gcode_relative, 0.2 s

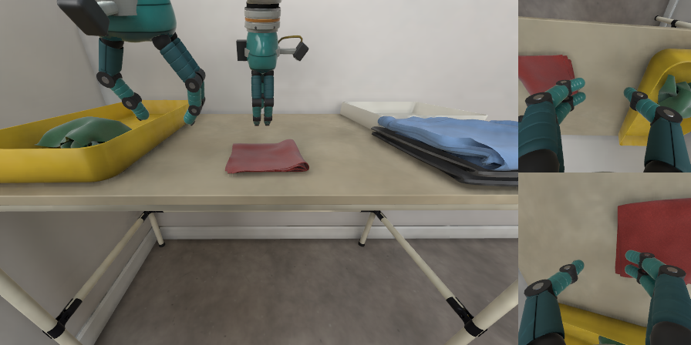R 625 -4 81, 29 0 -96, -96 -3 -29, 59, tips 0 -39 145, 12 37 147, -12 38 146. L 469 139 108, 30 2 -95, -1 100 2, 55, tips 0 37 146, 12 -36 147, -12 -36 147. Base. Head 0 29. Camera 187 0 157, 88 0 -48, 0 -100 0

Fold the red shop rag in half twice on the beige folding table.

T1 G91 G1 X-4.4 Y-2.6 Z-1.2 A0.0 B0.0 C0.0 S59.6
T2 G91 G1 X-0.9 Y4.1 Z0.0 A2.3 B-0.9 C-7.7 S55.6
